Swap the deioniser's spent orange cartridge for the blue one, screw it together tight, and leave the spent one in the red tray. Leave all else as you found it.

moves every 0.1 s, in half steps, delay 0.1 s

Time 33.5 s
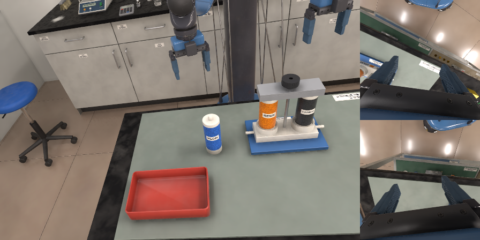C541 R491616438500600500597500524094e511578513 L591600436500600500597500523094e609566509

hold
R505496496500502500500
R511492489500506500500
R519486479497512499500
R527480471496516500500
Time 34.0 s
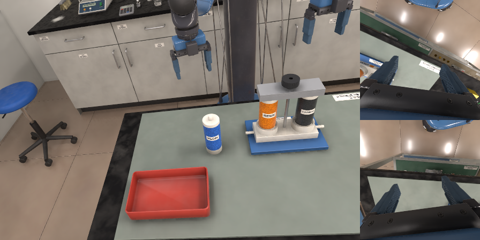C541 R493615436500600500598500521094e511578512 L591600436500600500597500523094e609566509

R535472464496522500500
R542466456497526497500
R547464452496528495500
R546464450494530496500
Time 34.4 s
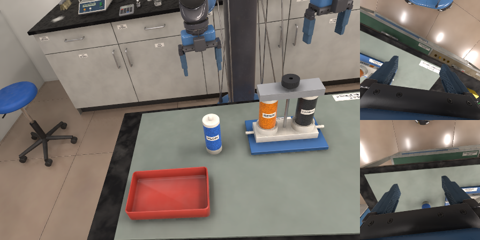C541 R501608427501600496600499503094e512576505 L591600436500600500597500523094e609566509

R546464450495530498500
R547464452495528498500
R547464452494528496500
R545464453495530493500
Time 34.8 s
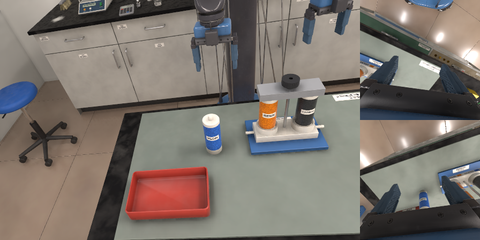C541 R511600416502600492598497480094e514573496 L591600436500600500597500523094e609566509

R544464451495530493500
R546464450494528496500
R542468456496526495500
R536472463496522495500
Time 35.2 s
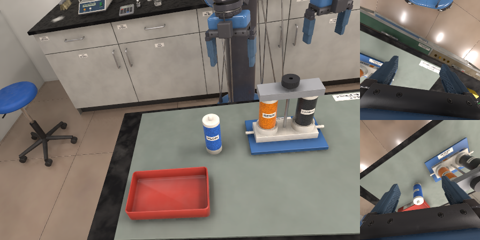C541 R521593405503599488591492459094e517569486 L591600436500600500597500523094e609566509

R529478470497516497500
R519484479497512497500
R510490487499508498500
R505496496
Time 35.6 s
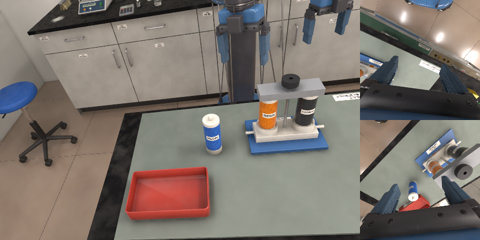C541 R527588399504599485585489448094e519565480 L591600436500600500597500523094e609566509

hold
hold
R502498499499504498474
R506498498499510498500
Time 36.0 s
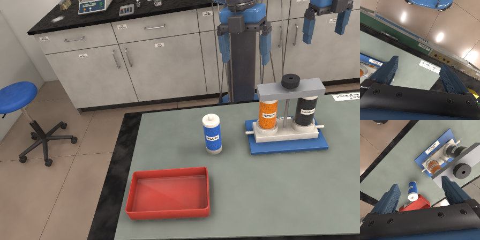C541 R527588399504599486584489448094e520564479 L591600436500600500597500523094e609566509

R510498493502516499500
R514498492504522498500
R515500489503526497500
R515500489503530497500
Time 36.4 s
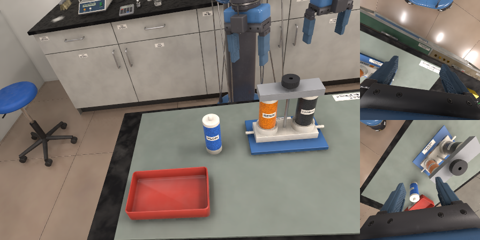C541 R530588397503599487576489436068e521563478 L591600436500600500597500523094e609566509

R517498489505534496500
R518498490505534496500
R518498490504532498500
R517498489504534498500
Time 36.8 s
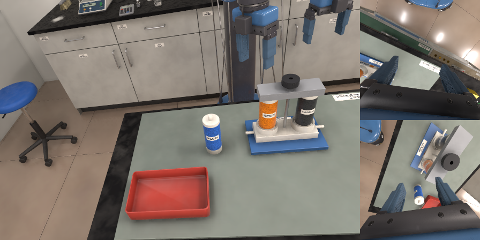C541 R533588395503599489557490419068e522561475 L591600436500600500597500523094e609566509

R517498489503534497500
R518498490503532497500
R518500490504532498500
R515500489504534498500
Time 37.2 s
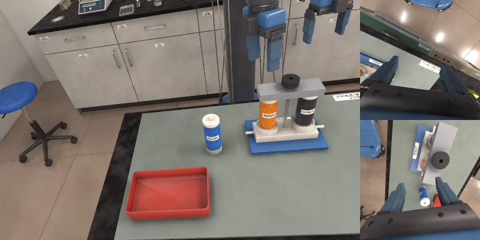C541 R537588392502600492534491406068e524558472 L591600436500600500597500523094e609566509

R515498489503534497500
R516500491501534497500
R514498492502534499500
R514498492504534498500
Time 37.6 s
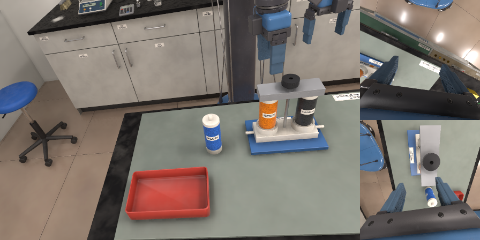C541 R541588390502600493508493401068e526555469 L591600436500600500597500523094e609566509

R514498492504532498500
R514500492502532499500
R511500491502534499500
R510500493502534499500
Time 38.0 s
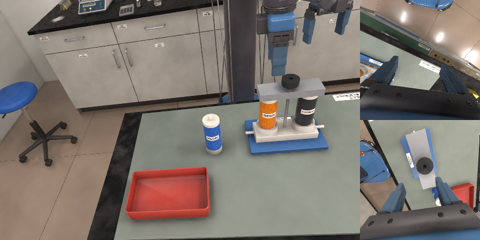C541 R544588388501600495482496402068e528552466 L591600436500600500597500523094e609566509

R510498493502534499500
R512498493502534499500
R511500495502532499500
R511502495502532499500
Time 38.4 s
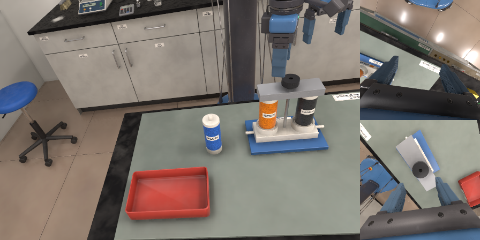C541 R546588386500600497457497410068e530550464 L591600436500600500597500523094e609566509

R510502493502534499500
R508502494502534499500
R508504494500534500500
R508504494500534500500
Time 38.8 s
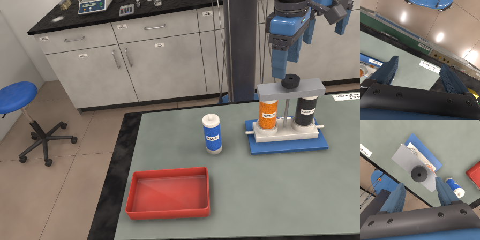C541 R548589385500600498435499424068e531548462 L591600436500600500597500523094e609566509

R507502495502534499500
R507504495502532499500
R507504497500528500500
R506502498500524500500
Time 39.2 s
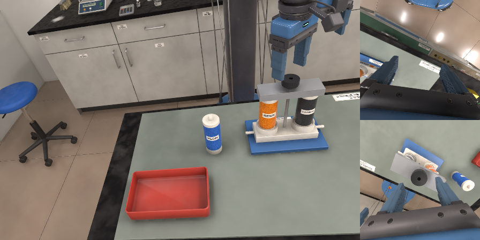C541 R550590384500600499418500443068e532546461 L591600436500600500597500523094e609566509

R504500498500518500500
R502500499500512500500
R502500499
hold
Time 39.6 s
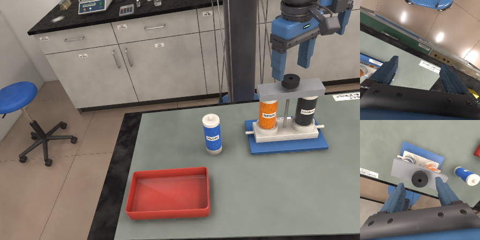C541 R551590384500600500412500453068e532545460 L591600436500600500597500523094e609566509

hold
hold
R500504500
R500508500
R500510500
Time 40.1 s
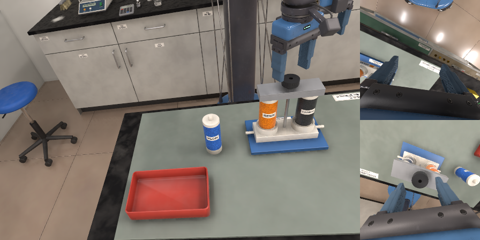C541 R551591383500600499412500453068e532545460 L591600436500600500597500523094e609566509

R500514500
R501520497
R501522497
R499520498
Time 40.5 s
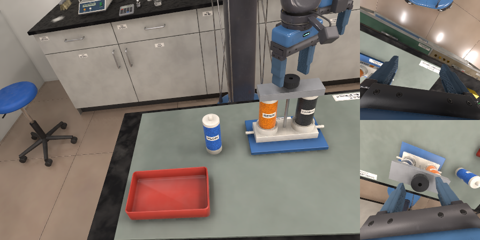C541 R551595383500600500412500453068e532545460 L591600436500600500597500523094e609566509

R499518498
R500512500
R502508499
hold
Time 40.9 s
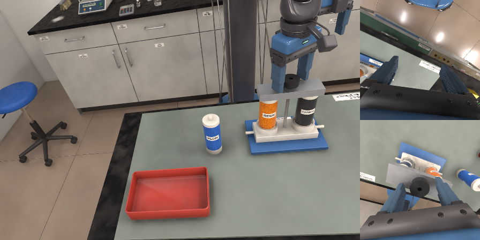C541 R551598383500600500412500453068e532545460 L591600436500600500597500523094e609566509

hold
hold
R498500501500500500460
R498500501500500500460
R500498500500500500460
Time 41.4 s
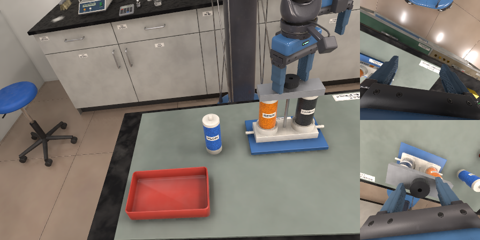C541 R551599382500600500412500453068e532545460 L591600436500600500597500523094e609566509

hold
hold
R501500502500500500460
R501500502500500500460
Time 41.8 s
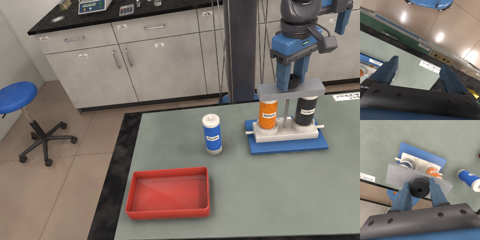C541 R551598382500600500412500453040e532545460 L591600436500600500597500523094e609566509

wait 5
R498500501500496500500
R498500501500492500500
R498500501500488500500
R498500501500484500500
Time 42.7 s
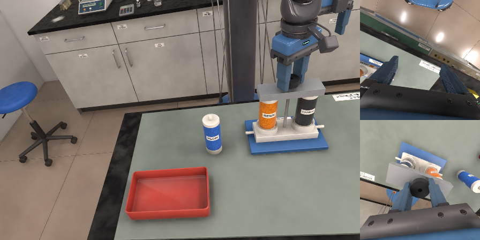C541 R551598382500600500413500451039e532545460 L591600436500600500597500523094e609566509

R498500501500480500500
R498500501500476500500
R498500501500474500500
R498500501500474500500
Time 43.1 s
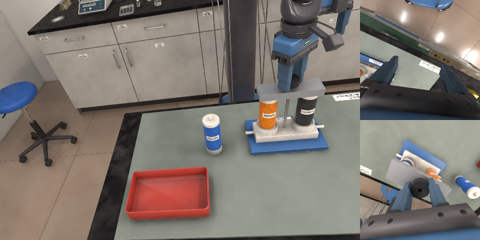C541 R551598382500600500421500438039e532545460 L591600436500600500597500523094e609566509

R497500499500478500500
R497500499500482500500
R497500499500486500500
R497500499500490500500
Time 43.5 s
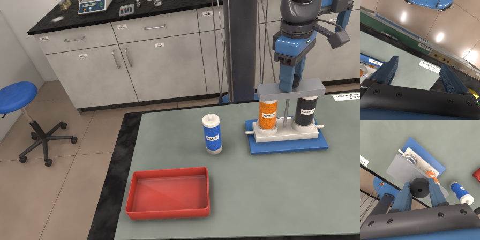C541 R551598382500600500433500426039e532545460 L591600436500600500597500523094e609566509

hold
hold
R497500499500494500500
R497500499500488500500
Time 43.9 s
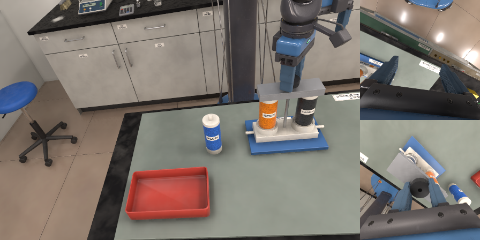C541 R551598382500600500437500423039e532545460 L591600436500600500597500523094e609566509

R497500499500484500500
R497500499500478500500
R497500499500470500500
R497498499500466500500
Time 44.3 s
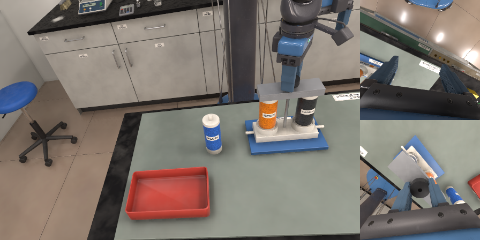C541 R551598382500600500447500415039e532544460 L591600436500600500597500523094e609566509

R497498499500464500500
R497498499500464500500
R497498499500464500500
R497498499500464500500
